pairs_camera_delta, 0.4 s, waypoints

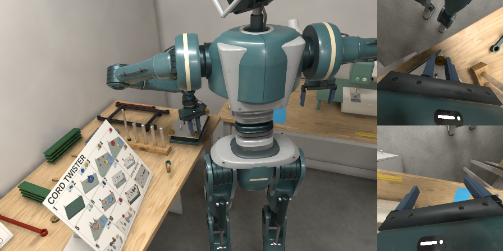R 558 -102 1360, 7 83 55, -100 8 2, 110. L 32 30 1408, 18 92 35, -89 31 -34, 24. Base. Camera 869, -7 -83 -55

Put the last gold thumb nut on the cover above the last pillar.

R: position x=+0 y=+0 z=+0 | L: position x=+0 y=+0 z=+0 rotation rx=-0.1 ry=-0.1 rz=+0.0 grip=+14 | base forward=+0 left=+0 turn_left=+0.0
